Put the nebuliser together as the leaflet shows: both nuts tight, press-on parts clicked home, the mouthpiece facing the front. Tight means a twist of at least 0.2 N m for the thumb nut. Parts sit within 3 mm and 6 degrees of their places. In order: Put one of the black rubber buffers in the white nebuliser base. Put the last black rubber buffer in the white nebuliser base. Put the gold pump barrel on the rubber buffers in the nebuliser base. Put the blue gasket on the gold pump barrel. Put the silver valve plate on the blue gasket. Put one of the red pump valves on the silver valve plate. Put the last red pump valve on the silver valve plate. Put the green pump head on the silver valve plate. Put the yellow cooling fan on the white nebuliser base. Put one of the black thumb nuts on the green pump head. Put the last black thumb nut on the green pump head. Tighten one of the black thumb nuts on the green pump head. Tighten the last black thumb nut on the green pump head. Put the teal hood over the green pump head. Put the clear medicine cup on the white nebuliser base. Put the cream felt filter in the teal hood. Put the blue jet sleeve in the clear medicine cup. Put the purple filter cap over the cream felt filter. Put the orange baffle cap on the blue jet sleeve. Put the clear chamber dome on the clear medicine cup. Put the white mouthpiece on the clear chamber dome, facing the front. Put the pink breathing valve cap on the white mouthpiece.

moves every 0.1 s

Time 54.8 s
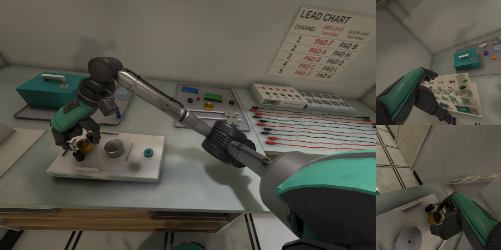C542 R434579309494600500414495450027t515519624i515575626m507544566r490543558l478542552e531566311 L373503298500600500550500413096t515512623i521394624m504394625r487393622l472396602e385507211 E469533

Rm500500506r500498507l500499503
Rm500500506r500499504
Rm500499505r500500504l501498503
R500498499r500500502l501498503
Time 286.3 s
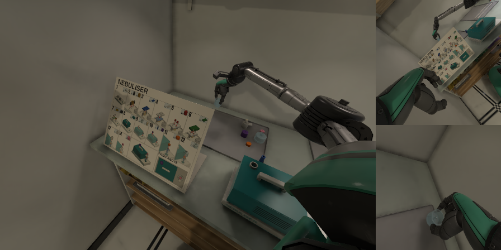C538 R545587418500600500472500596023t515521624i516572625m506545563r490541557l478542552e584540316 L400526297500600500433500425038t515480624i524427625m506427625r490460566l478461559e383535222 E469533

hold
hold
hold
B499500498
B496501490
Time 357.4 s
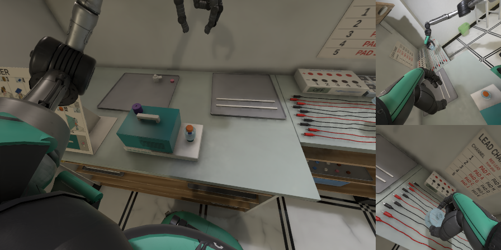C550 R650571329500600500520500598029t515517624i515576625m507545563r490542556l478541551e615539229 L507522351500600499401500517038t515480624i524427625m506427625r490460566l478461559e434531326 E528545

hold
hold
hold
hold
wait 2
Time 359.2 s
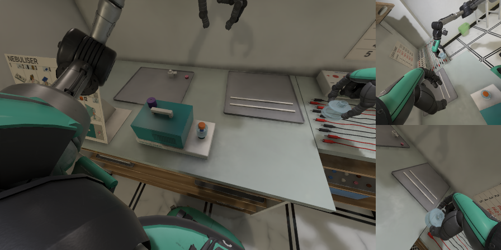C550 R593569320500600501496499600029t514517624i515575625m507545563r490543556l478542551e615545217 L515522351500600499403500523038t515480624i524427625m506427625r490460566l478461559e440531330 E531546

R435500502500488500500
R435500502500488501500
R435500502500488501500e490503526
R435500501500488500500
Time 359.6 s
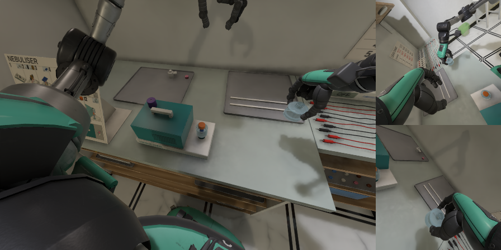C550 R566569321500600501479499598029t514517624i515575625m507545563r490543556l478542551e611548226 L514522351500600500403500523038t515480624i524427625m506427625r490460566l478461559e440531330 E531546

R435500501500489500500
R435500501500489501500
R435500502500490501500
R435500502500490500500
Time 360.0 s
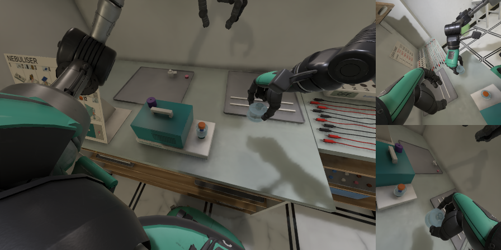C550 R539569321499600501464499593029t514517624i515575625m507545563r490543556l478542551e603549239 L514522350500600500403500523038t515480624i524427625m506427625r490460566l478461559e440531330 E531546

R435500501500491500500
R436501501500492500500e471498533
R441506501501494501500e471499528
R450512501501495501500
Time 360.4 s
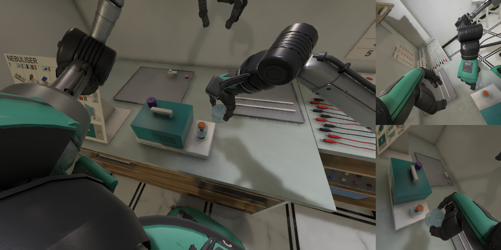C550 R513570321499600501454499589029t514517624i515575625m507545563r490543556l478542551e591549253 L514522350500600500403500523038t515480624i524427625m506427625r490460566l478461559e440531330 E531546

R468517501
R486518500500498500500
R497513500
hold
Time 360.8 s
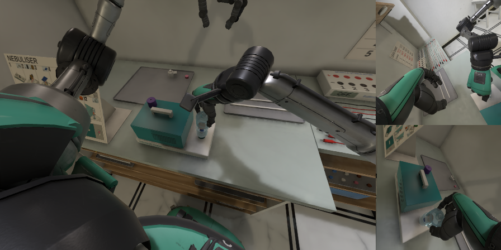C550 R504576321499600500451499587029t514517624i515575625m507545563r490543556l478542551e586552256 L514522350500600499403500523038t515480624i524427625m506427625r490460566l478461559e440531330 E531546

R501501500
hold
Rt502517497
hold
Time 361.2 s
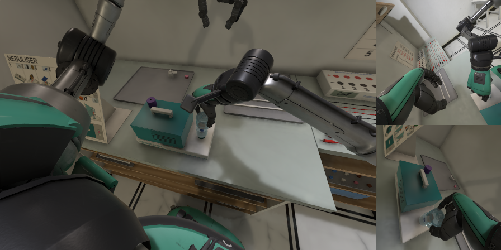C550 R504577321499600501451499587029t515517624i515576625m507545563r490543556l478542551e586552256 L514522350500600499403500523038t515480624i524427625m506427625r490460566l478461559e440531330 E531546

hold
R499500500500500501500
R498501501
R497501502499500502500
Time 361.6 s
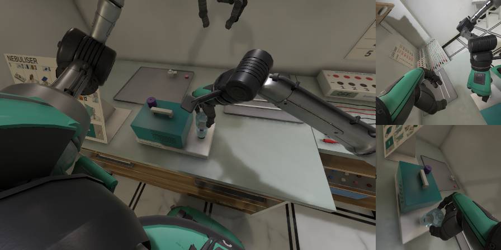C550 R504577322498600501451498587029t515517624i515576625m507545563r490543556l478542551e586552256 L514522350500600499403500523038t515480624i524427625m506427625r490460566l478461559e440531330 E531546

R497501502498500502500
R497501502
R498503501
R499505500
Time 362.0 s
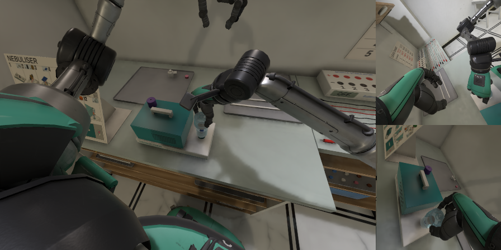C550 R503578322496600499451499587029t515517624i515576625m507545563r490543556l478542551e585553256 L514522350500600499403500523038t515480624i524427625m506427625r490460566l478461559e440531330 E531546

R500506499
R500505499
R500505500
R500505500
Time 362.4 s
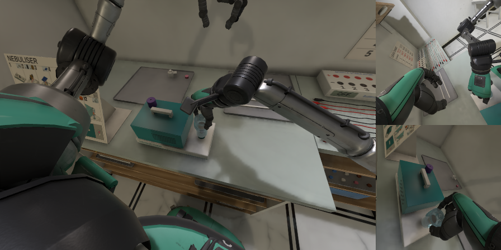C550 R502581322496600499451499587029t515517624i515576625m507545563r490543556l478542551e585554255 L514522350500600499403500523038t515480624i524427625m506427625r490460566l478461559e440531330 E531546

R500505500
R500505500
R500505500
R500505500
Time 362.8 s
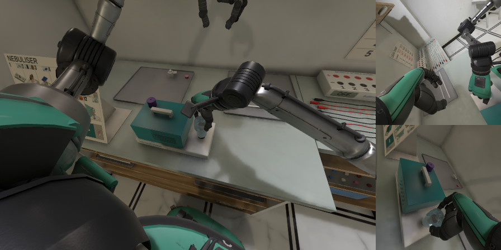C550 R502583322496600499451499587029t515517624i515576625m507545563r490543556l478542551e585555255 L514522350500600499403500523038t515480624i524427625m506427625r490460566l478461559e440531330 E531546

R500505500
R500505500
R500505499
R500505499
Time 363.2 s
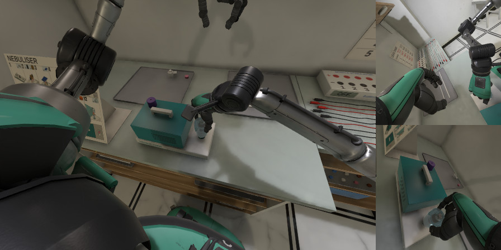C550 R502585322496600499451499587028t515517624i515576625m507545563r490543556l478542551e585556254 L514522350500600499403500523038t515480624i524427625m506427625r490460566l478461559e440531330 E531546

R500505499
R500507500
R500499500
hold
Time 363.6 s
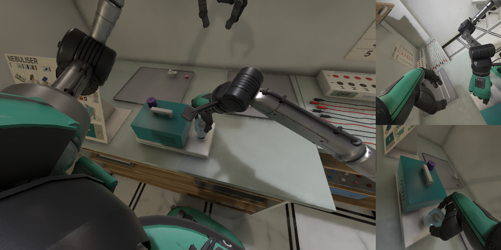C550 R503585323496600499451499587029t515517624i515576625m507545563r490543556l478542551e585556254 L514522350500600500403500523038t515480624i524427625m506427625r490460566l478461559e440531330 E531546

hold
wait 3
R500499499
R500498499
hold
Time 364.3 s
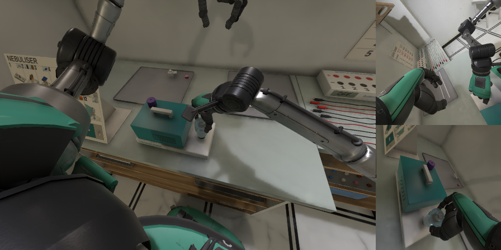C550 R503585322496600499451499587029t515517624i515576625m507545563r490543556l478542551e585556254 L514522350500600499403500523038t515480624i524427625m506427625r490460566l478461559e440531330 E531546

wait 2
Rt501508499i501492499
Rt500499500i500499500
Ri500501500
Rt500498500i500501500
Rt500498500i500502500
R500499500t500497500i500502500
Rt500494500i500507500m500499504r500498504l501498502
Ri500506500m500498507l500499503
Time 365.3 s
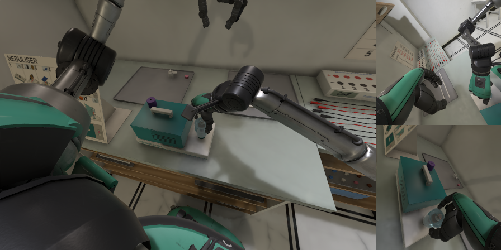C550 R503584322496600499451499587037t515511624i515582626m507544565r490542558l478541552e585556254 L514522350500600499403500523038t515480624i524427625m506427625r490460566l478461559e440531330 E531546

Ri500504500m500498508r500498507l501498505
Rm500500506l500499503
R500492500m500501504r500500504
R500478500r500500502l500500502
